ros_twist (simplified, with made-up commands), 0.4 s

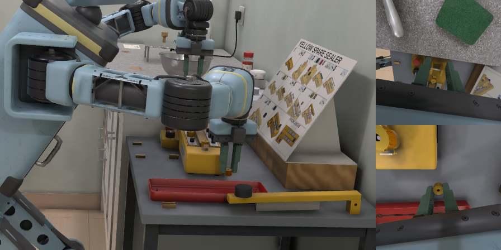R 513 -161 42, 0 0 -100, 98 22 -1, 19. L 452 259 187, 0 -1 -100, 100 -1 0, 29. Base. Camera 217 -1636 536, 12 96 -25, 99 -10 9

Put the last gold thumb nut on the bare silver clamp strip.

right_twist: {linear: {x: -0.009, y: 0.104, z: 0.121}, angular: {x: 0.01, y: 0.00, z: 2.00}}
right_gripper: {position: 0.014}
left_twist: {linear: {x: 0.000, y: 0.000, z: 0.000}, angular: {x: 0.00, y: 0.00, z: 0.00}}
left_gripper: {position: 0.029}
cmd_vel: {linear: {x: 0.000, y: 0.000}, angular: {z: 0.000}}
